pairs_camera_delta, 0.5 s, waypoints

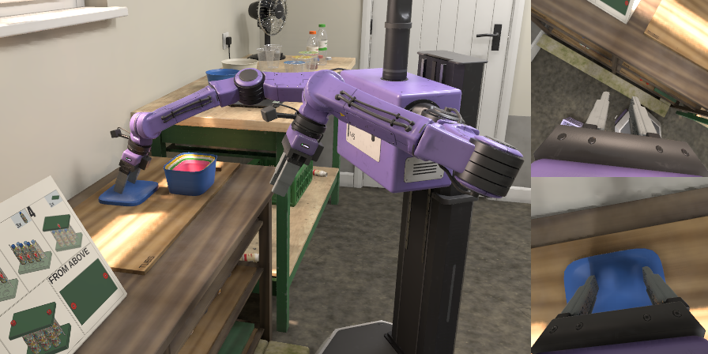R -432 20 1759, -39 82 41, 23 -34 91, 79. L 28 16 1175, -42 86 29, -8 -35 93, 37. Base. Camera 1411, -1 -94 -35

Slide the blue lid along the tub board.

R: position x=+1 y=+25 z=-59 rotation rx=+0.0 ry=+0.0 rz=-0.2 grip=+1 | L: position x=-1 y=+0 z=-1 | base forward=+0 left=+0 turn_left=+0.0
